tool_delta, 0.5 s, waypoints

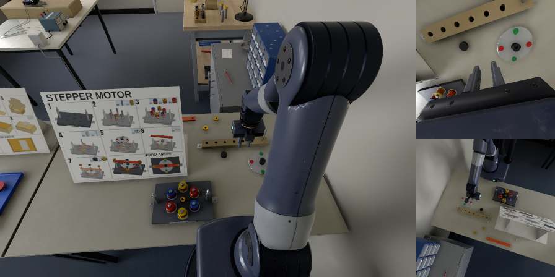R 144 617 438, 0 100 -1, 100 0 7, 24. Base. Head -3 53. Camera 758, 0 80 60, 100 0 0

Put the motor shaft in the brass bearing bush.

R596638492500501500500 B500500500 E500500
